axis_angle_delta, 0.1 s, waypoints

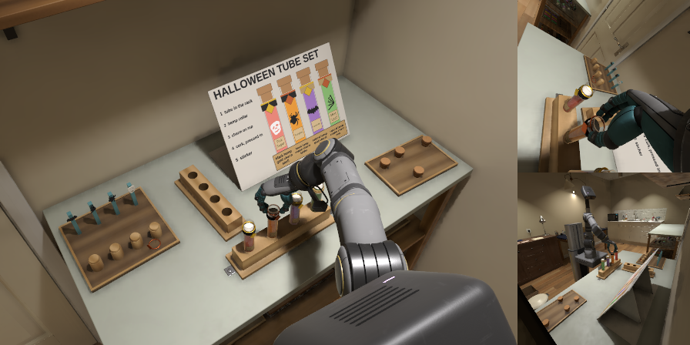R 411 -80 162, 6 1 -100, 71 70 5, 26, tips 13 19 104, 20 58 106, 6 57 106. Base. Camera -74 297 960, 55 -38 -74, -57 -82 0

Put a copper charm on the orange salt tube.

position: 0.3 0.1 -0.9; rotation: 0.62 0.78 0.11 0.2; gripper: 1.2; thumb: 0.0 0.4 -0.1; index: 0.0 -0.3 -0.1; middle: 0.0 -0.3 -0.1
base: 0.0 0.1 0.0
